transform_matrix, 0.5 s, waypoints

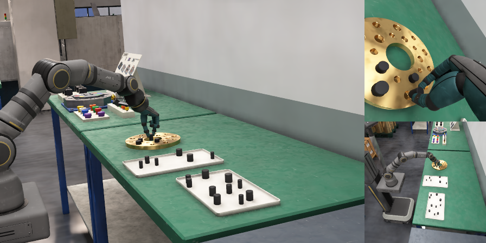R 597 273 56, 0 0 -100, 92 38 0, 5, tips 13 26 104, 13 49 105, 6 38 55. Base. Camera 71 -1336 441, 37 91 -20, 92 -38 -5
matrix: -0.384 0.923 -0.002 0.597 0.923 0.384 -0.005 0.273 -0.004 -0.003 -1.000 0.056; gripper: 0.005; thumb: 0.013 0.026 0.104; index: 0.013 0.049 0.105; middle: 0.006 0.038 0.055
base: 0.000 0.000 0.000

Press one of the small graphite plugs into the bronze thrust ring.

matrix: -0.385 0.923 -0.001 0.598 0.923 0.385 -0.004 0.274 -0.004 -0.003 -1.000 0.044; gripper: 0.000; thumb: 0.014 0.033 0.103; index: 0.014 0.043 0.103; middle: 0.006 0.037 0.056
